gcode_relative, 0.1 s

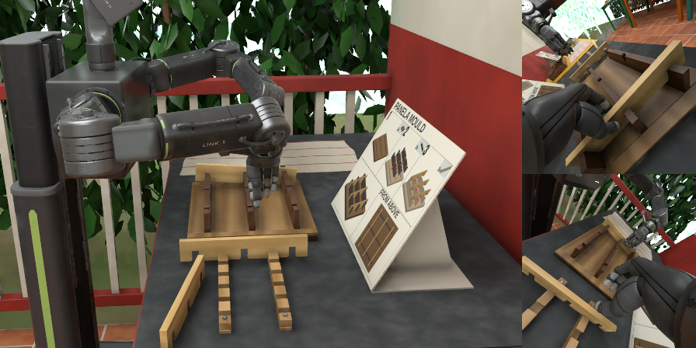R 420 -292 937, 0 0 -100, -12 99 0, 28, tips 13 19 105, 18 59 106, 3 59 106, -11 60 102, -23 62 92. L 401 71 865, -6 -3 -100, 4 100 -3, 7, tips 12 -29 104, 18 -49 105, 3 -48 105, -11 -46 102, -23 -45 92. Base. Camera 480 -1431 1392, -4 94 -34, 100 4 -1

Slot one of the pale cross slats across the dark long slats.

T1 G91 G1 X0.0 Y0.0 Z0.0 A0.0 B0.0 C0.0 S28.2
T2 G91 G1 X-0.3 Y0.2 Z-2.5 A0.0 B0.0 C0.0 S0.0
